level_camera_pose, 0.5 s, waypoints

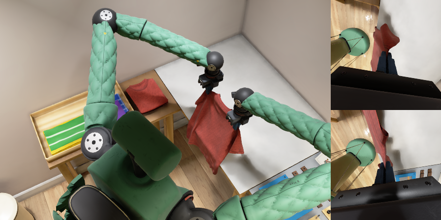R 273 1360 854, -4 100 -3, 89 5 46, 3. L 164 1360 1062, -4 100 -3, 89 5 46, 3. Base. Camera 1620, -3 82 57, 100 4 0
R568840463496600497589505546003 L541840515496600497589505546003 B500500500

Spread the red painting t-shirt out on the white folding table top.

R568840463496600498589505546004 L541840515496600497589505546001 B546483499
